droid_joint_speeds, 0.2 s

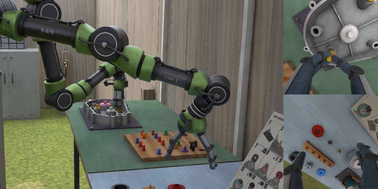R joints 3 72 3 11 -114 18, 706 -236 134, 0 -1 -100, 94 -34 0, 126, tips 0 -75 146, 12 74 147, -12 74 147. L joints 47 5 115 -18 -88 -151, 358 560 98, 0 -6 -100, 17 98 -6, 1, tips 0 9 145, 12 -8 147, -12 -10 147. Torso joints 655. Base. Camera 668 -1392 567, -10 97 -20, 99 11 3

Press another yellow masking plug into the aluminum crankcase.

[0.00, 0.00, 0.00, 0.00, 0.00, 0.00, 0.00, 0.000, 0.000, 0.000, 0.000, 0.000, 0.000, 0.000, 0.000, 0.000, 0.00, 0.00, 0.00, 0.00, 0.01, 0.00, 1.00, 0.000, 0.000, 0.000, 0.000, 0.000, 0.000, 0.000, 0.000, 0.000, 0.000, 0.000, 0.000, 0.00]
